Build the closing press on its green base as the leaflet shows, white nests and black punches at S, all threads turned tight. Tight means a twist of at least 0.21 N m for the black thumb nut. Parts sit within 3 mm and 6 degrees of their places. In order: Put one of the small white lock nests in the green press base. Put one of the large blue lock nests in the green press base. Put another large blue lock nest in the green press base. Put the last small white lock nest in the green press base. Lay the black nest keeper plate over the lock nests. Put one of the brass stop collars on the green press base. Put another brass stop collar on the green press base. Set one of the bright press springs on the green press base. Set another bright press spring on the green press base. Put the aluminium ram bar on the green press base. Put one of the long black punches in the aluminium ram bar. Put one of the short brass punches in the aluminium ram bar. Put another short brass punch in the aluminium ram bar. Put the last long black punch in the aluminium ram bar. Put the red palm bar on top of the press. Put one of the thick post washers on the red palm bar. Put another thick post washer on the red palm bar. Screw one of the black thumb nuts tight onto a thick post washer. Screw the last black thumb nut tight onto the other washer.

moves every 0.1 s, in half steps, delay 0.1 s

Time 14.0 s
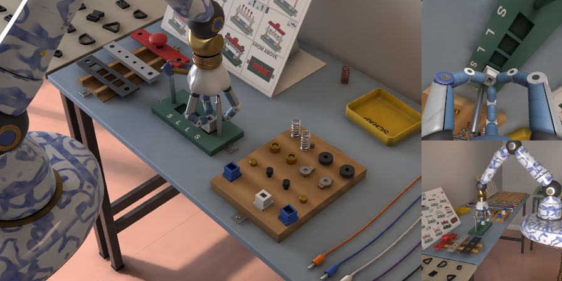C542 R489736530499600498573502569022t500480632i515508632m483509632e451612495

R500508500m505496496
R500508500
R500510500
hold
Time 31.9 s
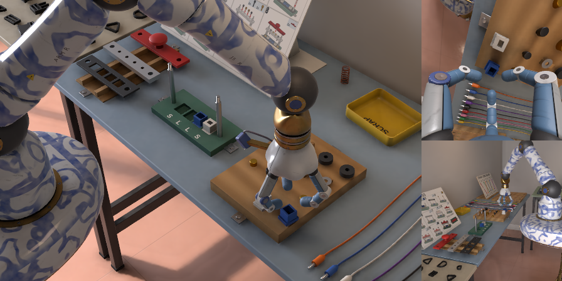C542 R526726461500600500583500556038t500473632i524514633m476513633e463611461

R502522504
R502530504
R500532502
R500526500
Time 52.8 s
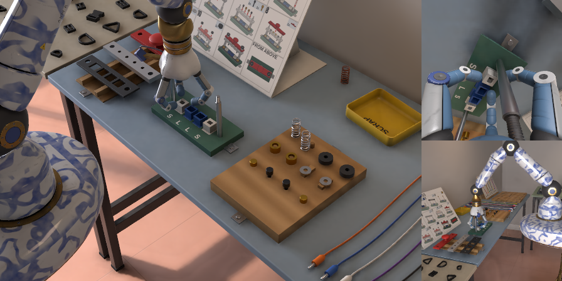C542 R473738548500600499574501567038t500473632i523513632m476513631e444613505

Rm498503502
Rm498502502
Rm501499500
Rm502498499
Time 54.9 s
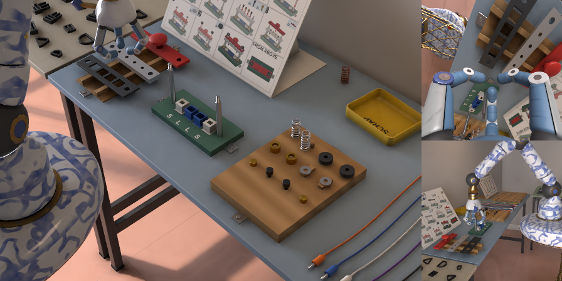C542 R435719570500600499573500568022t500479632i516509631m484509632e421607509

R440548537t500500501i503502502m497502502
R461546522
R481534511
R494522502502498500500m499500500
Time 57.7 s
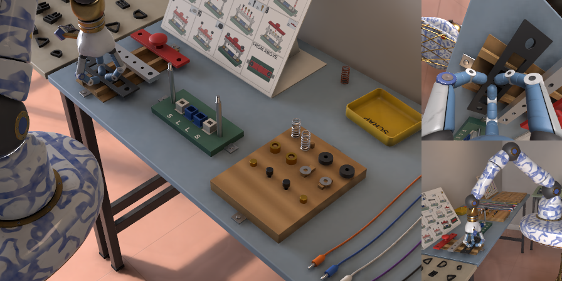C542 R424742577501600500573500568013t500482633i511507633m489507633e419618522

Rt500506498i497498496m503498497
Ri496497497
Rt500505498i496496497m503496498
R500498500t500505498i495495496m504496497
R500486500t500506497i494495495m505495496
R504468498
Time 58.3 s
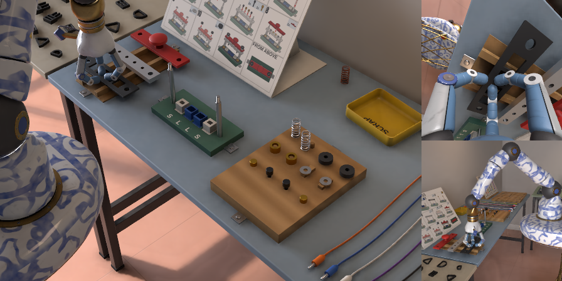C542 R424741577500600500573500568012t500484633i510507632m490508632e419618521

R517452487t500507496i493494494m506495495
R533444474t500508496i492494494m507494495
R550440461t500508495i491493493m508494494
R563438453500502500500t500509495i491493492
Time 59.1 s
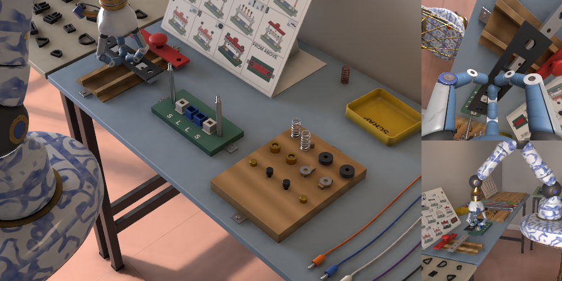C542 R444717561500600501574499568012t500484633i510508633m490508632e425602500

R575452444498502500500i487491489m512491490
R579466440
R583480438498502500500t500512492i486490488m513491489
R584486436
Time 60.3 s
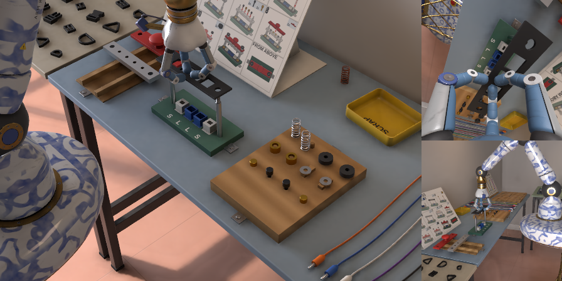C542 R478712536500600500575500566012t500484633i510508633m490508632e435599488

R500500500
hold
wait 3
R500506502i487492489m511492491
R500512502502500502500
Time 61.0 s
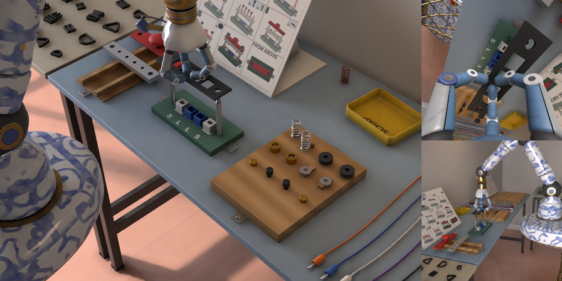C542 R478712536500600500575500566012t500484633i510508633m490508632e435599488

R500514500
R500514498
R498514500
R500512502
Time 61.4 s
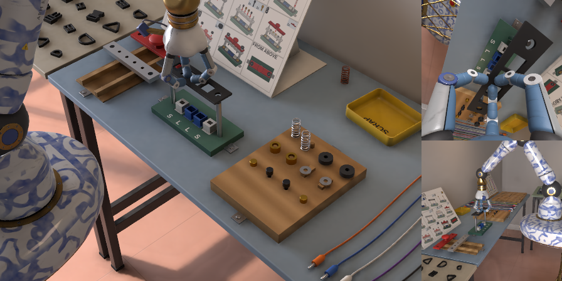C542 R478715536499600501575500566012t500485632i510508633m490508632e437600489

hold
hold
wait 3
R500502500
R500506500
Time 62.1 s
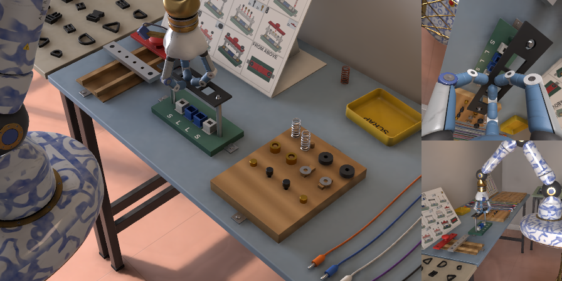C542 R478717536499600501575500566012t500485632i510508633m490508632e437601490

R500508500
R500508500
R502508500
R502508500
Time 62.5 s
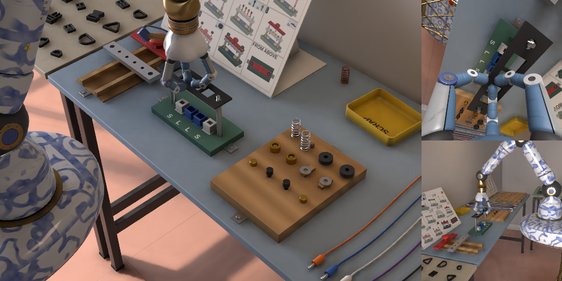C542 R478719536499600501575500566012t500485632i510508633m490508632e438602490

R500508500
R500508500
R500506500498500500500
Rt500512492m512493491
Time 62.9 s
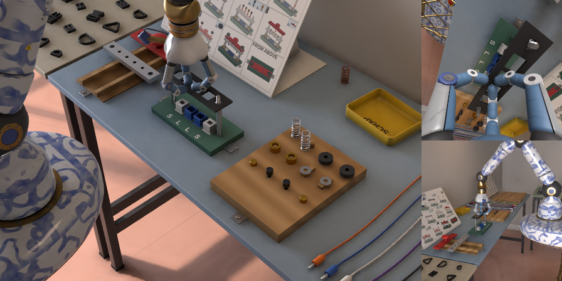C542 R478720536499600501575500566012t500485632i510508633m490508632e439602491

Rt500512491i486491488m513492490
hold
hold
R500512500
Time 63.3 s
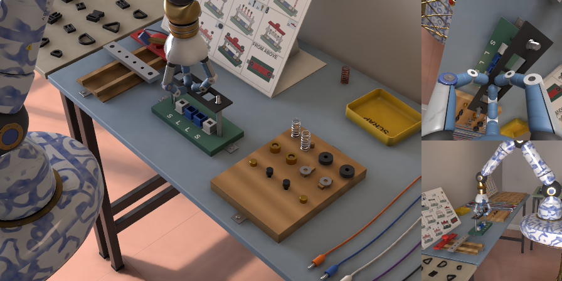C542 R478720536499600500575501566012t500485632i510508633m490508632e439602491

R500528500
R500544502
R500552500t500511492i488492490m511493491
R502556500
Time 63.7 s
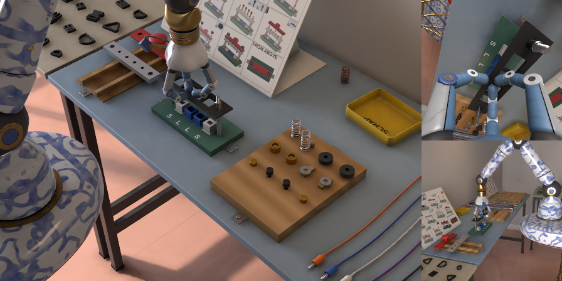C542 R478726536499600500575501566012t500485632i510508633m490508632e441604494

R502550500
R500536500i487492489m512493491
R500522502t500513491i485491487m514492489
R500512502t500512492i486491489m513492490
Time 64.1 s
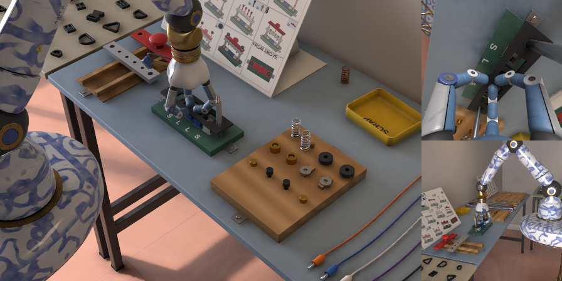C542 R478737536499600500575501566012t500485632i510508633m490508632e446610498

Rt500511492i488492490m511493491
R502500500t500512491i486491488m513492490
Rt500513490i484490486m515491488
Rt500514490i483490485m516491487
R502502500
R502506500t500514489
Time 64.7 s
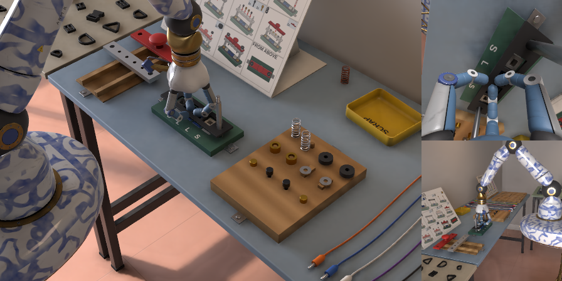C542 R478738536499600500575501566012t500485632i510508633m490508632e446610499

R502508500
R500500500
hold
hold
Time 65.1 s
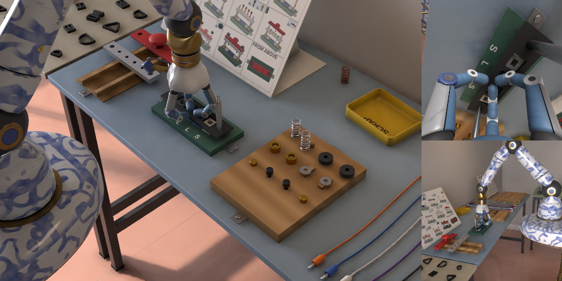C542 R478738536499600500575501566012t500485632i510508633m490508632e446610499

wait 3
Rt500512492i486492489m513492490
R502500502t500505497i494497496m505497496
Rt500499500i501500500m499500500
Rt500499500i501501500m499501500
Rt500498500i502501500m498501500
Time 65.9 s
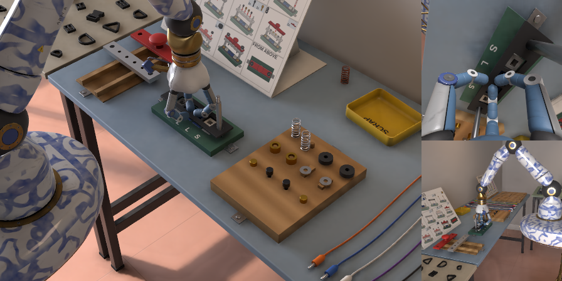C542 R478738536499600500575501566012t500484632i510508633m489508632e446610499

Rt500497500i503502500m497502500
Ri504502500m497502500
hold
hold
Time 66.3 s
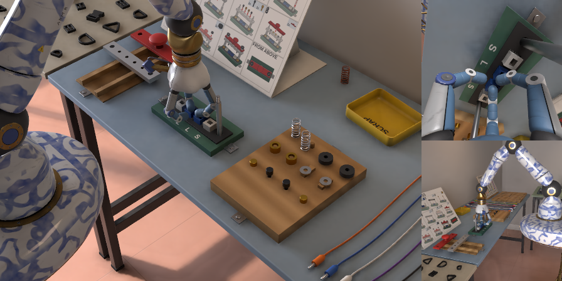C542 R478738536499600500575501566019t500481632i513510632m487510632e446611499

hold
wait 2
R500482498
R502458498t500498499i503502500m497502500
R506428494t500493500i508503500m492503500
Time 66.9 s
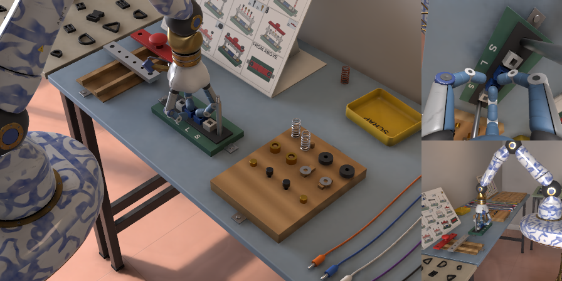C542 R479737536499600500575501566020t500481632i515510632m486510632e445610498

R512408493
R519402489
R525410483
R546438472
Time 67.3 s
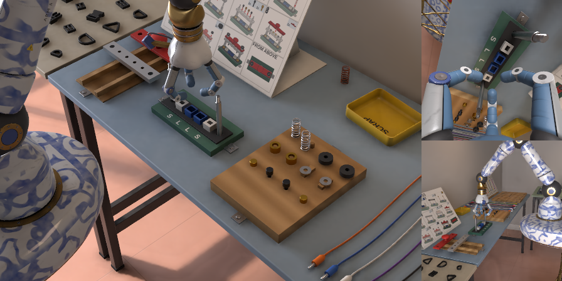C542 R482717534499600500575500566035t500474632i522513632m479513632e438601488

R566466460
R585486449
R593498443
R595508439
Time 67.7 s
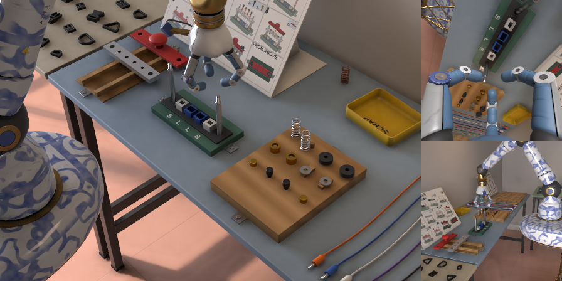C542 R496710525499600500575501566036t500474632i522513632m478513632e444602484

R593518441
R587538447
R577560452
R560568461
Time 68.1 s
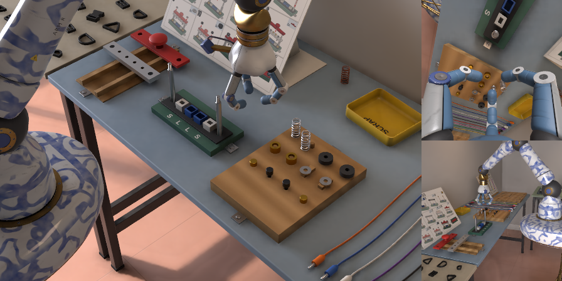C542 R513714515498600500575501566036t500474632i522513632m478513632e454608483

R542564472
R521548485
R508532496
R500516500
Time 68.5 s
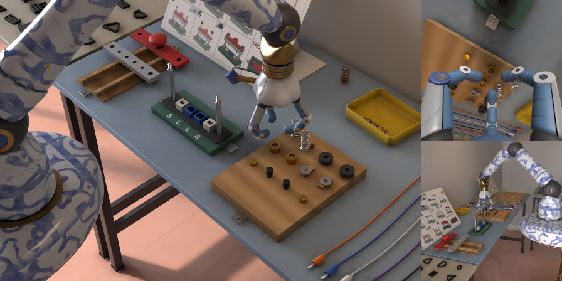C542 R523727509498600500575501566036t500474632i522513632m478513632e463616483

hold
R500498500500500498500
R500498500
hold
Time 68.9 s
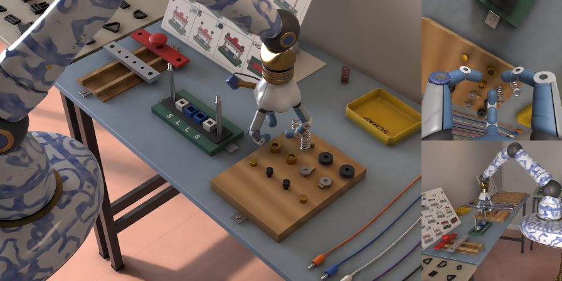C542 R523729509499600500575500566036t500474632i522513632m478513632e464617483

hold
hold
R500510498
R500522498
R500532498
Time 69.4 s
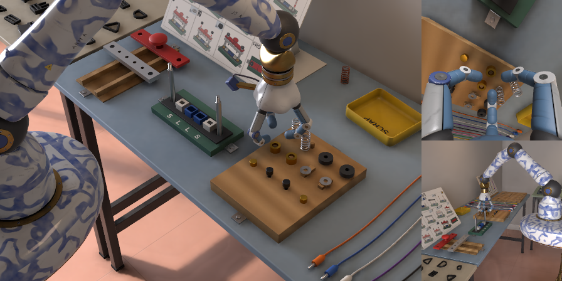C542 R523731509499600500575500566036t500474632i522513632m478513632e464617483

R500534498
R498528498
R500518500
hold
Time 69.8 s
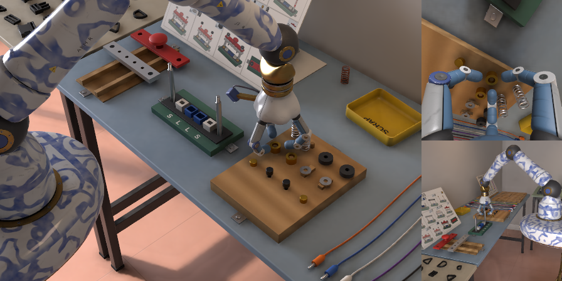C542 R523737508499600500575500566036t500474632i522513632m478513632e467621484

R500502500
Rt500504500i498498500m502498500
Rt500506500i496497500m504497500
hold
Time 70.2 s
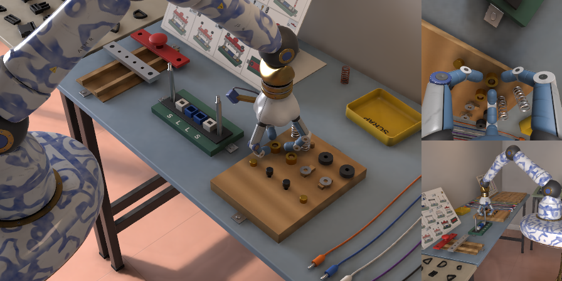C542 R523738508499600500575500566033t500476632i522513632m479513632e467621484

Rt500504500i496498500m504497500
Rt500503500i496498500m504498500
Ri496498500m504498500
Rt500501500i499499500m501500500
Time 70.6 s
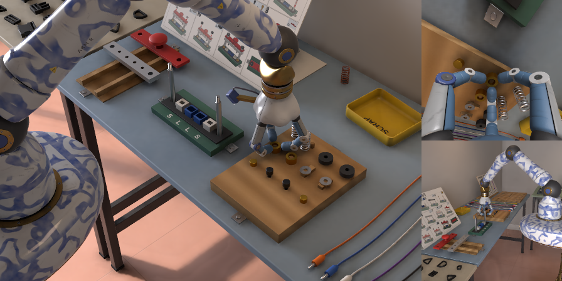C542 R523738508499600500575500566021t500481632i516509633m484509632e467621484

Rt500503498i494497497m506497497
Rt500508495i488493492m512493492
Rt500510494i486492490m514492490
Rt500508496i489494492m511493492
Ri488494492
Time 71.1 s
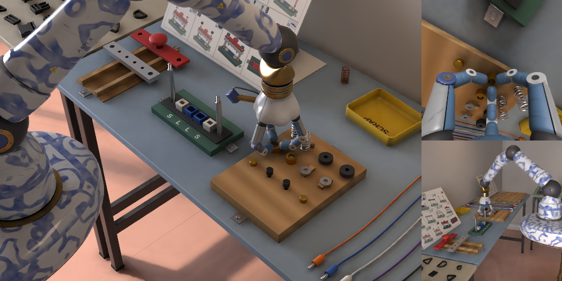C542 R523738508499600500575500566017t500483631i514508632m486508631e467621484

Rt500507496i489494493m510494493
Rt500506497i491495494m509495494
Rt500505497
R500498500i493496495m508496495
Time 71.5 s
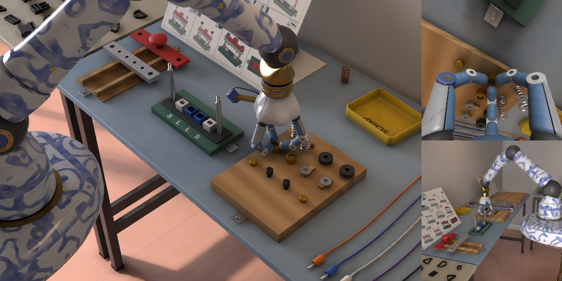C542 R523738508499600500575500566017t500483632i514508632m486508632e467621484

R500484500t500504498m507496496
R498464500i493496496
R492438504i494497496m506497496
R483418509t500503498
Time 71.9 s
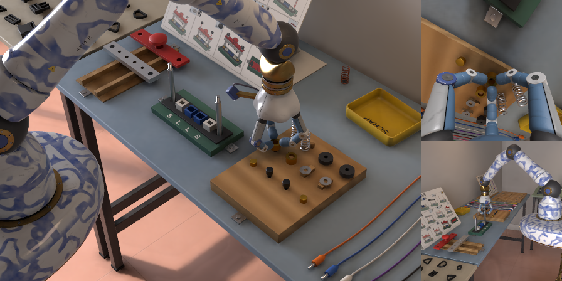C542 R523733508500600500575500566017t500483632i514508632m486508632e464617483

R463414520i495498497m505498497
R442420531
R428428538i496498497m504498497
R424438542t500502498
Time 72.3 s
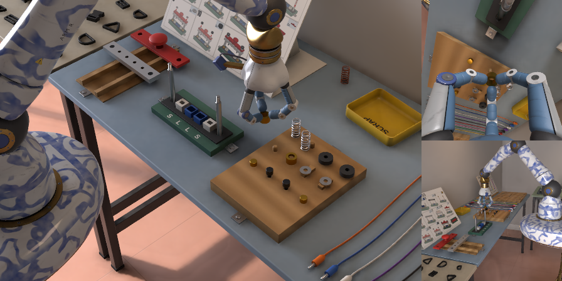C542 R516717512500600500575500566017t500483632i514508632m486508632e455608482

R422450542i496498498
R426464540
R442486531t500503498i495498497m505498497
R463508520t500504498
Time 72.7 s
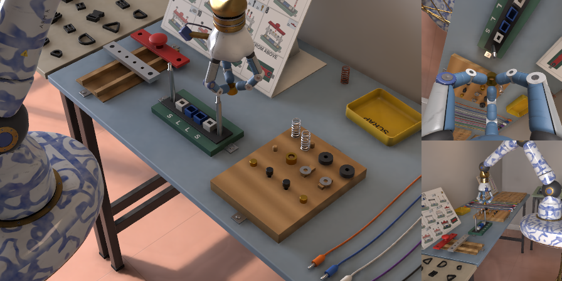C542 R500706520500600500575500566017t500483632i514508632m486508631e442600482

R481520511
R492520504
Rt500503498i494497496
Rm505497497
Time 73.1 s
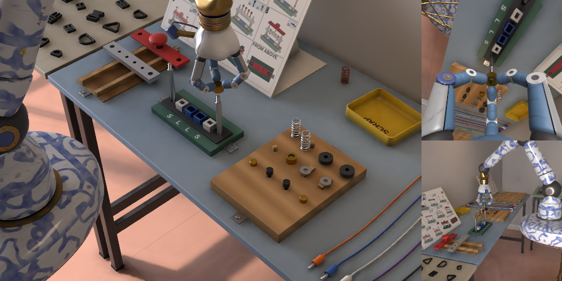C542 R494709523500600500575500566017t500483632i514508632m486508632e441600483

R500500500
hold
hold
hold
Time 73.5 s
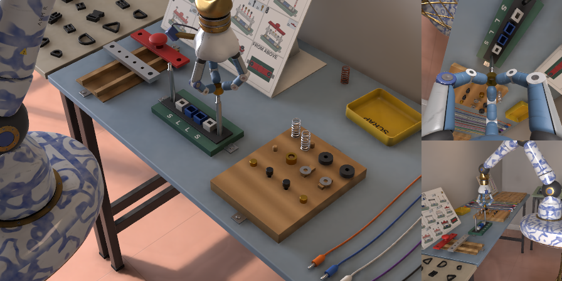C542 R494710523499600500575500566017t500483632i514508632m486508632e441600483

hold
R502502500
R502506500498500502500
R500508500
R500510502498500502500
R500510500
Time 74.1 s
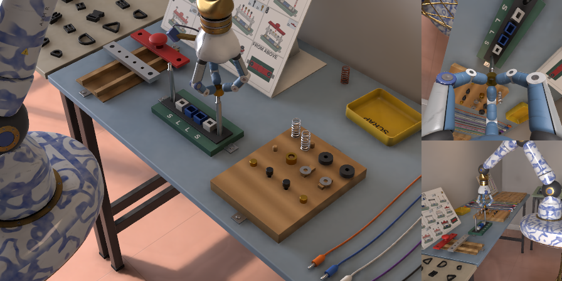C542 R495711523499600499575502566017t500483632i514508632m486508632e442601484

R502510500498498502500
R500510500
R500510500500500500500
R500510500
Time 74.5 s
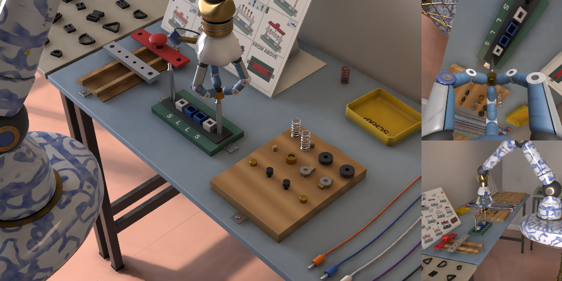C542 R495713523497600498574503567017t500483632i514508632m486508632e443602485

R500510500
R500510500
R500510500
R500510500
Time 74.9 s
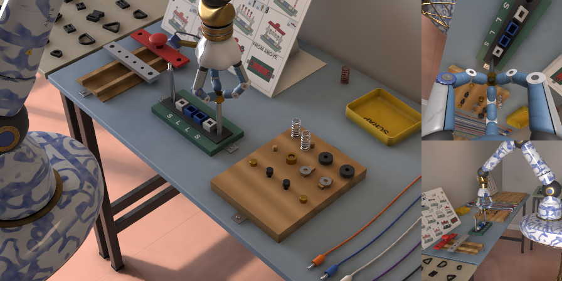C542 R495715523498600498575503567017t500483632i514508632m486508632e444603486

R500510500
R500510500
R500498500m507497496
hold
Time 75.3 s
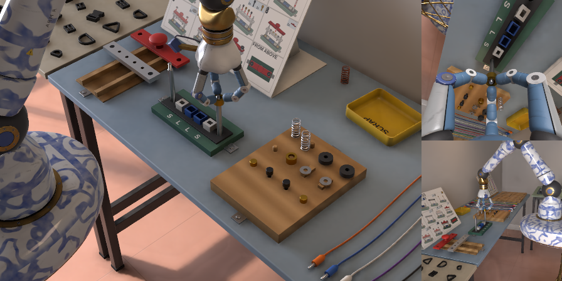C542 R494718523497600498575503567017t500483631i514508632m486508632e445603486

hold
hold
hold
hold
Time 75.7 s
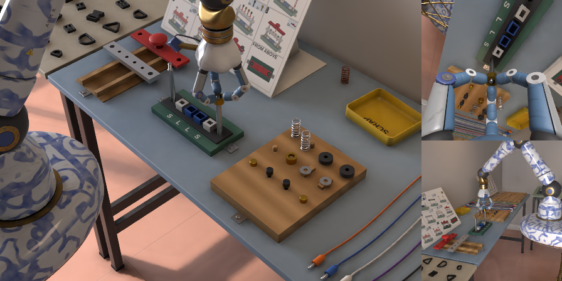C542 R495717523498600498575503566017t500483631i514508632m486508632e445603486

R500500500
R500504500
R500508500m505497496
R500510500
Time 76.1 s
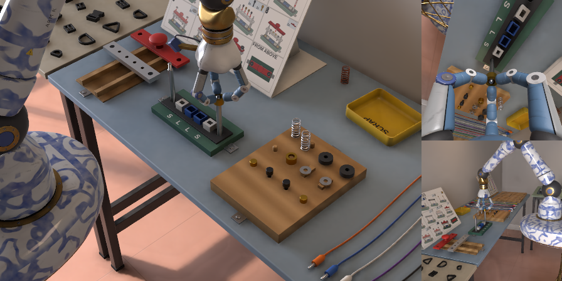C542 R494717523498600498575503567017t500483631i514508632m486508632e445603486

R500506500
hold
hold
R500514500500502500500
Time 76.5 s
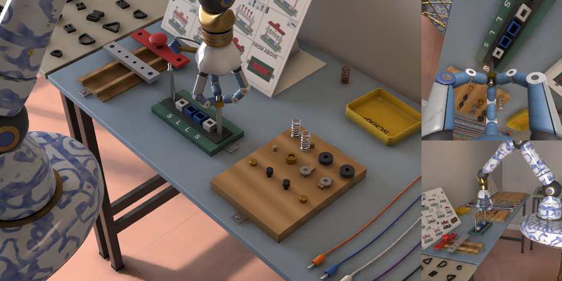C542 R494718523498600498575503567017t500482631i514508632m486508632e445604487

R500532500
R500548500
R500556500
R500560500
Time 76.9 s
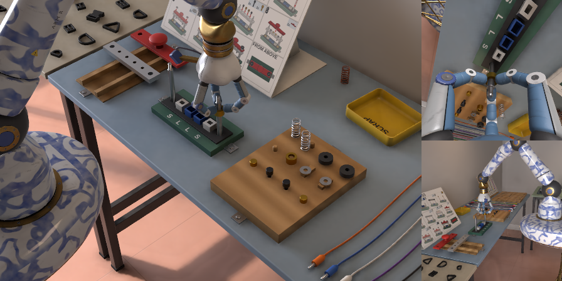C542 R494726523497600498575503566017t500482632i514508632m486507632e448606489

R500556500
R500540500
R500524500
R500510500
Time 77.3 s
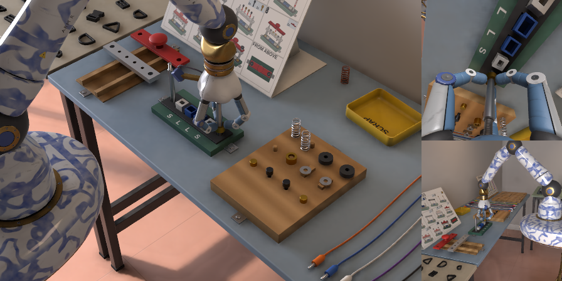C542 R494736523497600498575503566017t500482632i514508632m486507631e453612493

hold
R500500500
hold
Ri496498497m505498497
Rt500501499i499499499m502499499
Rt500499500i501500500m499500500
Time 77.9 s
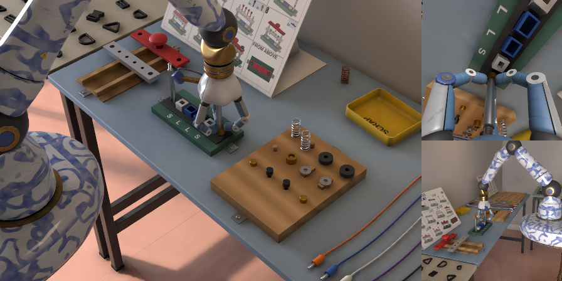C542 R494737523498600498575503566017t500482632i514508632m486507632e453612493

Rt500498500i501501500m499501500
Rt500497500i502501500m498501500
Rt500494500i506504500m494504500
Rt500494501i507504501m493505501
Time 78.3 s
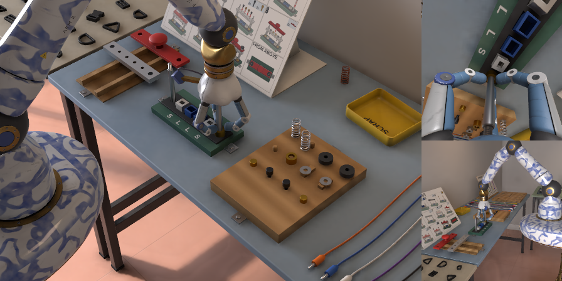C542 R494737523498600498575503566019t500480632i515508632m485508632e453612493

Ri506504501m494504501
hold
Rt500499500
Rm499501500
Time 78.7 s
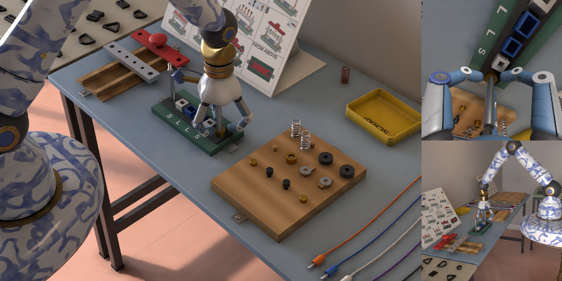C542 R494737523498600498575503566034t500474633i522513632m478512632e453612493

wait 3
R500482498
R500462498
R500434500
R500414500
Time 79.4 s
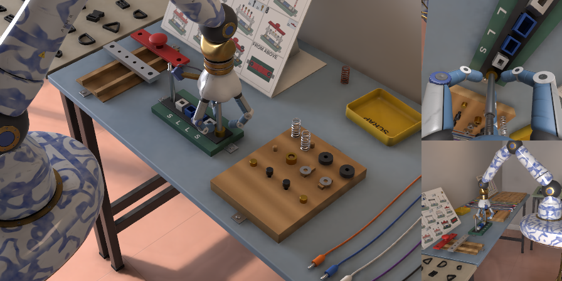C542 R494732523498600498575503566035t500474632i522513632m478513632e450608490

R504408498
R510414493500502502500
R529438480500508502500
R548464467500514500500
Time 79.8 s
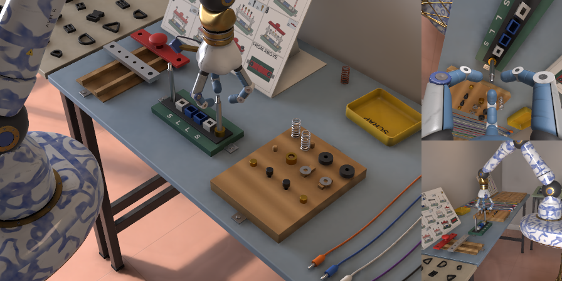C542 R495715523498600498576503565035t500474632i522513632m478513632e444603485

R569492454500520500500
R581512446500524498500
R585530443500524498500
R581542444502522498500
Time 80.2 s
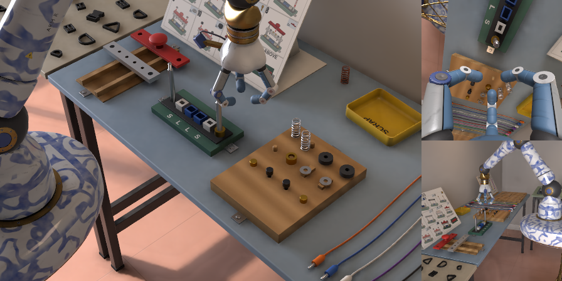C542 R511713512498600499585502553035t500474632i522513632m478513632e452607482

R577546446502522496500
R573548450500520496500
R556548461500516496500
R537548476500510498500
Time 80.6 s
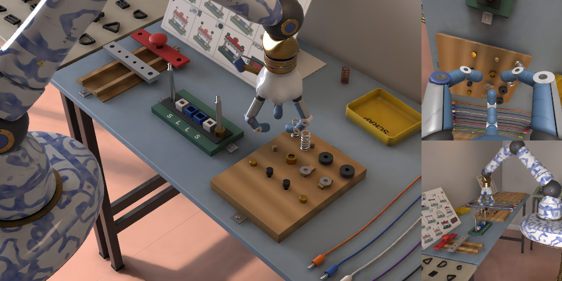C542 R525721503498600500591501541035t500474632i522513632m478513632e461614481

R519538489500506498500
R506526496
R500512498
hold
